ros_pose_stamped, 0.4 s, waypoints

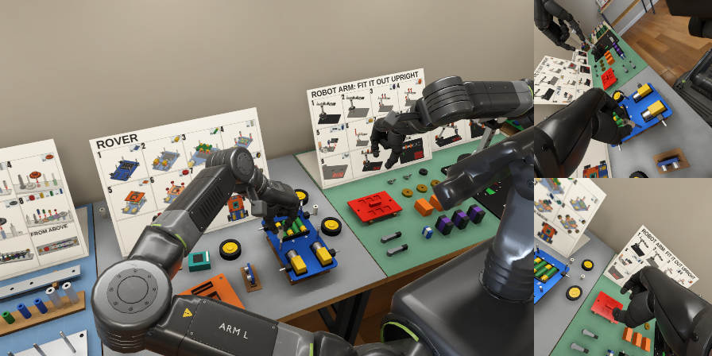R 424 -130 243, 0 0 -100, 99 -11 0, 18, tips 15 24 124, 15 70 125, 7 43 74, -10 40 66, -21 39 59. L 436 133 132, 0 0 -100, 11 99 0, 2, tips 16 -34 124, 16 -57 126, 7 -45 63, -10 -43 56, -22 -42 51. Base. Camera -50 439 758, 67 -37 -64, -48 -88 0
right_pose: {position: {x: 0.4241, y: -0.1300, z: 0.2426}, orientation: {x: -0.745, y: -0.667, z: -0.001, w: 0.000}}
right_gripper: {position: 0.0180}
right_thumb: {thumb_x: 0.0148, thumb_y: 0.0235, thumb_z: 0.1241}
right_index: {index_x: 0.0148, index_y: 0.0696, index_z: 0.1254}
right_middle: {middle_x: 0.0067, middle_y: 0.0435, middle_z: 0.0742}
right_ring: {ring_x: -0.0098, ring_y: 0.0401, ring_z: 0.0658}
right_little: {little_x: -0.0214, little_y: 0.0386, little_z: 0.0594}
left_pose: {position: {x: 0.4363, y: 0.1327, z: 0.1319}, orientation: {x: 0.057, y: 0.998, z: 0.002, w: 0.001}}
left_gripper: {position: 0.0024}
left_thumb: {thumb_x: 0.0161, thumb_y: -0.0336, thumb_z: 0.1244}
left_index: {index_x: 0.0164, index_y: -0.0569, index_z: 0.1256}
left_middle: {middle_x: 0.0067, middle_y: -0.0452, middle_z: 0.0625}
left_ring: {ring_x: -0.0100, ring_y: -0.0429, ring_z: 0.0558}
left_little: {little_x: -0.0220, little_y: -0.0417, little_z: 0.0507}
base: {forward: 0.0000, left: 0.0000, turn_left: 0.000}

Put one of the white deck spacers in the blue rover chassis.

right_gripper: {position: 0.0185}
right_thumb: {thumb_x: 0.0146, thumb_y: 0.0228, thumb_z: 0.1240}
right_index: {index_x: 0.0147, index_y: 0.0698, index_z: 0.1254}
right_middle: {middle_x: 0.0065, middle_y: 0.0434, middle_z: 0.0744}
right_ring: {ring_x: -0.0098, ring_y: 0.0402, ring_z: 0.0655}
right_little: {little_x: -0.0212, little_y: 0.0388, little_z: 0.0598}
left_pose: {position: {x: 0.4365, y: 0.1304, z: 0.1302}, orientation: {x: 0.057, y: 0.998, z: 0.001, w: 0.001}}
left_gripper: {position: 0.0000}
left_thumb: {thumb_x: 0.0184, thumb_y: -0.0435, thumb_z: 0.1214}
left_index: {index_x: 0.0180, index_y: -0.0482, index_z: 0.1226}
left_ring: {ring_x: -0.0102, ring_y: -0.0432, ring_z: 0.0557}
left_little: {little_x: -0.0216, little_y: -0.0417, little_z: 0.0506}
